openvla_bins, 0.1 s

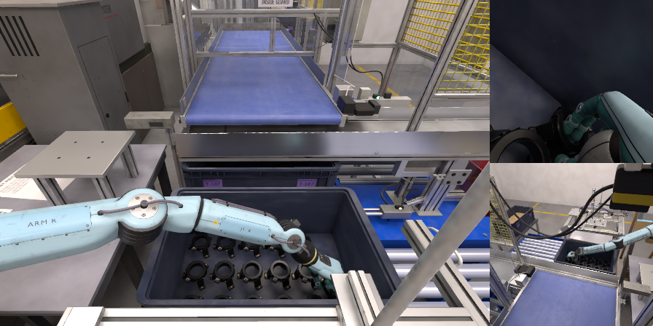R 251 376 754, 9 91 40, 99 -5 -13, 24, tips 15 27 124, 24 66 125, 6 66 125, -10 41 66, -22 40 58. Camera 804, -1 -81 -59

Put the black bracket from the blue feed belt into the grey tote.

128 127 127 128 128 128 62 128 128 128 128 128 128 128 128 128 128 128 128 129 127 129
